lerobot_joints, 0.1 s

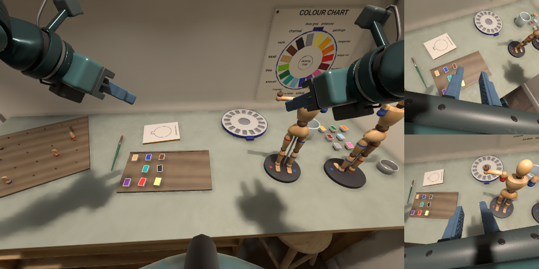R joints 91 66 -61 137 74 -84 56, 424 -197 355, 69 19 -70, 26 -96 0, 30. L joints 78 57 -48 126 81 -84 31, 450 164 361, 55 -38 -74, -57 -82 0, 29. Torso joints 411. Base. Head 0 41. Camera 114 0 547, 75 0 -66, 0 -100 0
{"right_j1.pos": 90.6, "right_j2.pos": 65.6, "right_j3.pos": -61.5, "right_j4.pos": 137.4, "right_j5.pos": 74.0, "right_j6.pos": -84.2, "right_j7.pos": 55.7, "right_grip.pos": 27, "left_j1.pos": 78.4, "left_j2.pos": 56.7, "left_j3.pos": -47.8, "left_j4.pos": 125.9, "left_j5.pos": 81.4, "left_j6.pos": -84.3, "left_j7.pos": 30.9, "left_grip.pos": 27, "t1.pos": 410.9, "forward.pos": 0.0, "left.pos": 0.0, "turn_left.pos": 0.0, "pan.pos": -0.1, "tilt.pos": 41.2}

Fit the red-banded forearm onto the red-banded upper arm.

{"right_j1.pos": 90.6, "right_j2.pos": 65.5, "right_j3.pos": -61.5, "right_j4.pos": 137.4, "right_j5.pos": 74.0, "right_j6.pos": -84.2, "right_j7.pos": 55.7, "right_grip.pos": 27, "left_j1.pos": 78.4, "left_j2.pos": 56.7, "left_j3.pos": -47.8, "left_j4.pos": 125.9, "left_j5.pos": 81.4, "left_j6.pos": -84.3, "left_j7.pos": 30.9, "left_grip.pos": 27, "t1.pos": 410.9, "forward.pos": 1.2, "left.pos": 31.4, "turn_left.pos": 0.2, "pan.pos": -0.1, "tilt.pos": 41.2}
